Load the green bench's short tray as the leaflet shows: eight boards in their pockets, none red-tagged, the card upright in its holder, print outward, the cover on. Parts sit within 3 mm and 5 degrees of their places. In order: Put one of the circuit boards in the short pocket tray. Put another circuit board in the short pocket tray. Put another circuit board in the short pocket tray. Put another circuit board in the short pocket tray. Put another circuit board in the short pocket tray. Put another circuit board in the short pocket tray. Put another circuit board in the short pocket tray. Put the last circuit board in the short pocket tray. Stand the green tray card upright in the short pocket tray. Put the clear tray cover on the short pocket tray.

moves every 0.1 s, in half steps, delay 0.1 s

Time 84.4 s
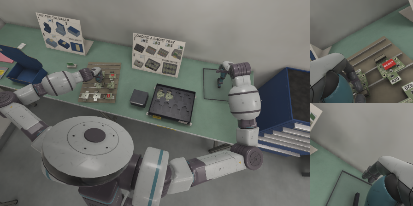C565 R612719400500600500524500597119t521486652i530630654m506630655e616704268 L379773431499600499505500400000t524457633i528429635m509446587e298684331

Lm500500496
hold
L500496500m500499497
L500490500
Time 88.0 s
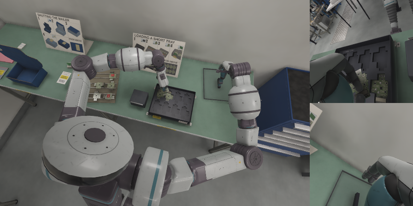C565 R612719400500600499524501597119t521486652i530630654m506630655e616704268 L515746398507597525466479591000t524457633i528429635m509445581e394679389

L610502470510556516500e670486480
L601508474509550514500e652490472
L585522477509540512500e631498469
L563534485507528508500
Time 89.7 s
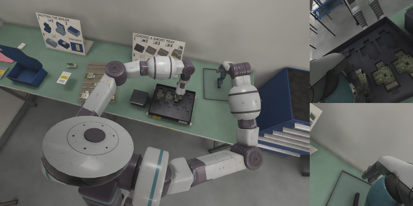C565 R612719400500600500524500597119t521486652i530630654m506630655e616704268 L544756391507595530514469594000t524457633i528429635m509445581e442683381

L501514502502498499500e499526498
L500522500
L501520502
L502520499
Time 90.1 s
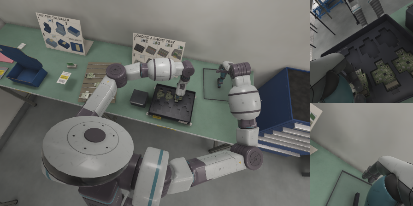C565 R612719400500600500524500597119t521486652i530630654m506630655e616704268 L545759391507595530513469594000t524457633i528429635m509445581e441688380

L502520499
L500518500
L498518501
L500514500
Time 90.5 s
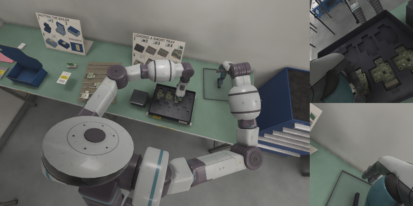C565 R612719400500600500524500597119t521486652i530630654m506630655e616704268 L545764391507595530514469594000t524457633i528429635m509445581e442691380

L500514500
L500510500
hold
L500502500
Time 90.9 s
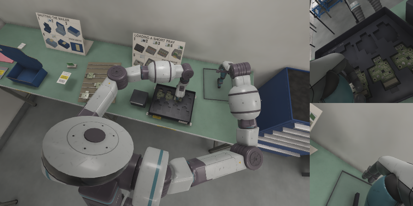C565 R612719400500600500524500597119t521486652i530630654m506630655e616704268 L545766391507595530514469594000t524458633i528430635m509445581e442692380

hold
hold
Lt501498499i500501500
Lt500499500i500500501
Lt500501500i500499500
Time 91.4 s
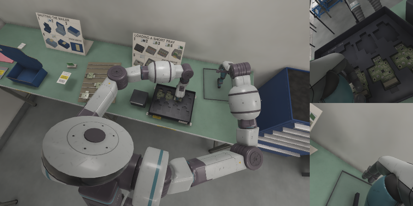C565 R612719400500600500524500597119t521486652i530630654m506630655e616704268 L545767391507595530514469594000t525458633i528430635m509445581e442693380

hold
Lt500502500i500498499
Lt500502500
Lt500504500i499496500
Lt500504500
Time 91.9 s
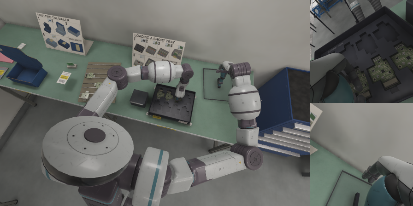C565 R612719400500600500524500597119t521486652i530630654m506630655e616704268 L545767391507595530514469594003t524460634i528428635m509445581e442693380

Li500497500m500500501
Lt500499500i500498500m500501506
hold
L499498498t500499500
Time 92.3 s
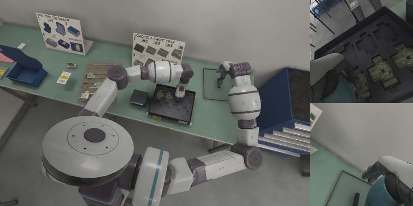C565 R612719400500600500524500597119t521486652i530630654m506630655e616704268 L545767391507595530514469594006t524462633i527424635m509446585e442693380

Lm500500504
Lm500500504
Lm500500504
hold
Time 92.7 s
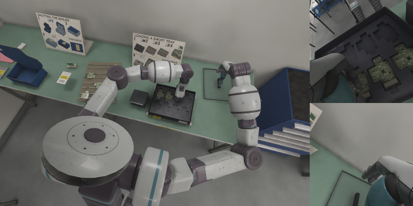C565 R612719400500600500524500597119t521486652i530630654m506630655e616704268 L545766391507595530514469594006t524461633i527424635m509446590e442692380

Lm500499502
hold
Lt500499500
L500498500
L498486501498498501500
L492470501
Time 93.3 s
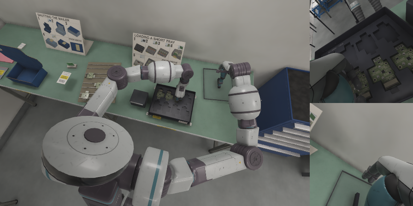C565 R612719400500600500524500597119t521486652i530630654m506630655e616704268 L545766391507595530514469594006t524461633i527424635m509445593e442692380

L476452504496498499500e469472514
L455442506494496500500
L425444510492494501500
L399460514492494501500e398488529
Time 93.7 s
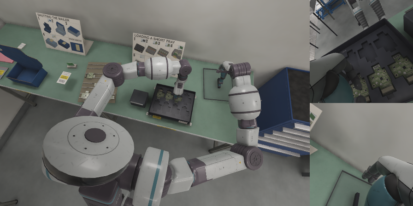C565 R612719400500600500524500597119t521486652i530630654m506630655e616704268 L539756391507596528511472595006t524460633i527424635m509445593e436688382

L377480518490494502500e375498526
L364492518490494502500e367502521
L358500518490494502500e362506514
L357500516490494502500e364506507
